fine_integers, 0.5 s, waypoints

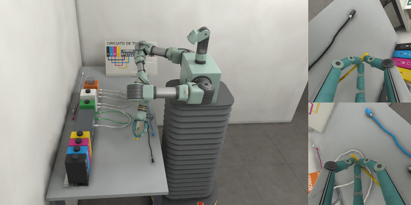R 395 -341 78, 20 -61 -77, -24 73 -64, 10, tips 0 -21 147, 9 -1 145, -7 -2 144. L 396 152 77, 21 61 -77, 25 73 64, 9, tips 0 20 147, 9 -1 144, -8 -1 143. Base. Camera 473 1418 1181, -11 -82 -56, -99 10 4
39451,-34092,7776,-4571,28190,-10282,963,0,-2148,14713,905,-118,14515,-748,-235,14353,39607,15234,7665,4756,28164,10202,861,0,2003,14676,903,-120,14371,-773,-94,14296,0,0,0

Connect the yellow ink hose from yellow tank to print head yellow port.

45644,-22662,9776,-9756,25681,-9361,709,-100,-2099,14696,-532,-443,13796,522,-418,13658,46185,20594,9665,9926,25600,9258,515,0,1956,14622,-219,-140,13850,823,496,13286,-3,1,-4
